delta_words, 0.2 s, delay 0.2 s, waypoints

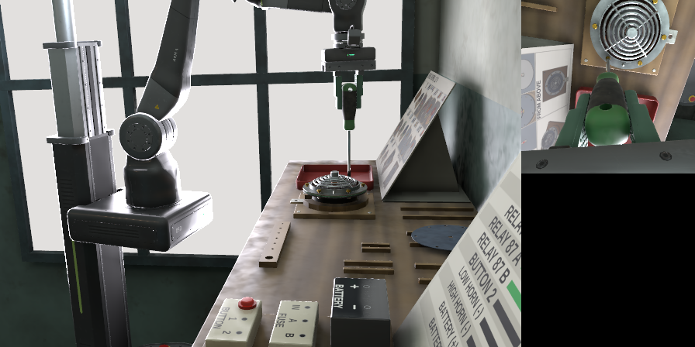R 189 154 1290, 0 100 0, -100 0 -8, 31. Base. Camera 378, -1 23 97, 100 4 0

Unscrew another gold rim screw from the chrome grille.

R left 1 down 4 ccw 12 close 10 B500500500
